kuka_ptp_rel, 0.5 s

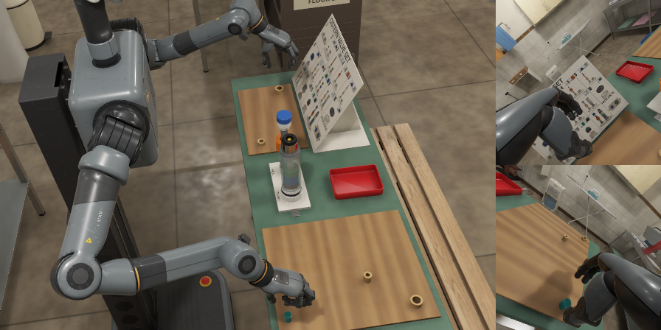R joints -36 58 -3 124 21 -44 44, 394 -420 83, 0 0 -100, 99 -17 0, 59, tips 17 9 124, 27 84 125, 6 84 124, -13 41 66. L joints 1 46 4 127 45 -82 14, 514 334 252, 0 0 -100, -98 19 0, 50, tips 17 -13 124, 27 -80 125, 6 -80 125, -13 -41 66. Torso joints 778. Base. Camera 283 -1166 1310, 4 71 -70, 99 -14 -8

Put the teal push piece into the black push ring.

R: PTP_REL {A1 -0.66, A2 -1.47, A3 -0.34, A4 -2.12, A5 -1.16, A6 1.92, A7 -0.27}
R: GRIP(58.5)
L: PTP_REL {A1 -0.08, A2 0.00, A3 0.06, A4 0.08, A5 0.01, A6 0.00, A7 0.00}
L: GRIP(50.6)
